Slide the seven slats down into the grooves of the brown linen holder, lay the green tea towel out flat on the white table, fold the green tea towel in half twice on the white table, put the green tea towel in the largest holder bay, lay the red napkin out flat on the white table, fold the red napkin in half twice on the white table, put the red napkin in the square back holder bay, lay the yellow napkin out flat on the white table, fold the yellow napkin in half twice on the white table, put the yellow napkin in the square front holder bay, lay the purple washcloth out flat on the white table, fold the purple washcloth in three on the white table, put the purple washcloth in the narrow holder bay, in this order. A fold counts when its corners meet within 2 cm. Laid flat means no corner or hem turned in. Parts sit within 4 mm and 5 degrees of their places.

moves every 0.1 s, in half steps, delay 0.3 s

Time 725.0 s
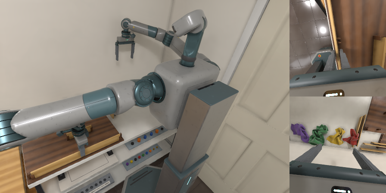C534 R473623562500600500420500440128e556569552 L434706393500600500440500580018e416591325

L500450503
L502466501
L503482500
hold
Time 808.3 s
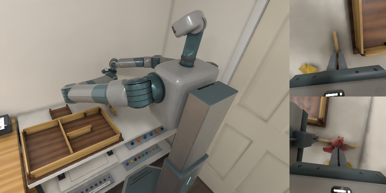C534 R444692532484598487439500579003e539612540 L456708506500600500418500443007e418628430

hold
hold
hold
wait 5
L502498497
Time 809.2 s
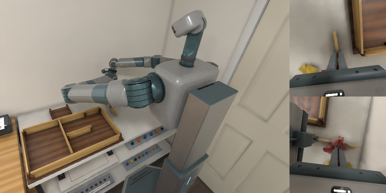C534 R444692532484598487439500579003e539612540 L456708506500600500418500443007e418628430

L505496494
L511494483
L518492473
L527492458e492498484
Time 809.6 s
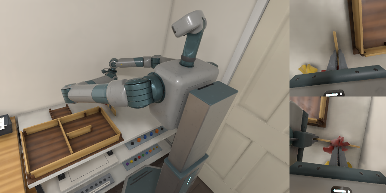C534 R444692532484598487439500579003e539612540 L456708506500600500418500443007e418628430

L534494445
L541498433
L545500428
L546498427
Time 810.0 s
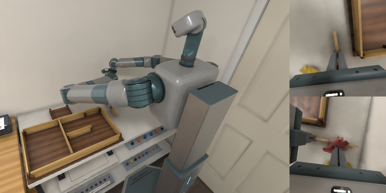C534 R444692532484598487439500579003e539612540 L458707502500600500418500443007e417628428

L546498427
L547498425
L549500426
L548500424e497512478
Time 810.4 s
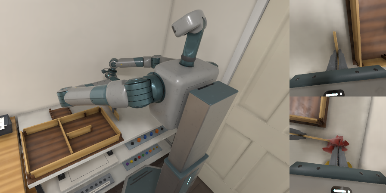C534 R444692532484598487439500579003e539612540 L464707493499600501418500443007e415630423

L546498427
L545494428
L542488432
L535472441
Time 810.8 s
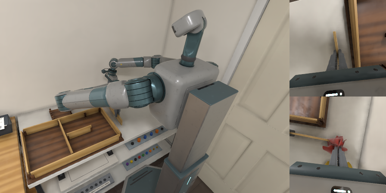C534 R444692532484598487439500579003e539612540 L472707479499600501418500443007e414633417

L529456452
L522438464
L516428472
L508426473
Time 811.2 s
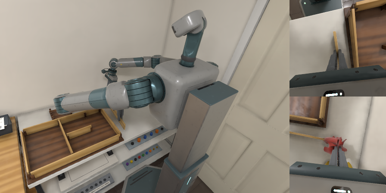C534 R444692532484598487439500579003e539612540 L479705468499600501418500443007e414634414

L500430470e482460501
L480444460e474458475
L462460448499498502500e468460443
L439478441e463460406
